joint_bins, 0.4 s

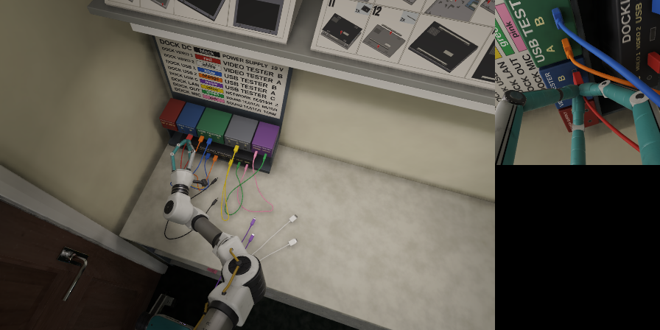R joints 68 16 -114 72 -38 -50 -3, 782 102 156, 94 33 -10, -31 66 -69, 0, tips 0 -3 201, 6 4 201, -5 4 201. Torso joints 471. Base. Camera 300 -313 1097, 44 15 -88, 34 -94 1

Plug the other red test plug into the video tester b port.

128 127 128 125 128 130 129 0 128 128 128 128 128 128 127 128 129 128 128 128 128
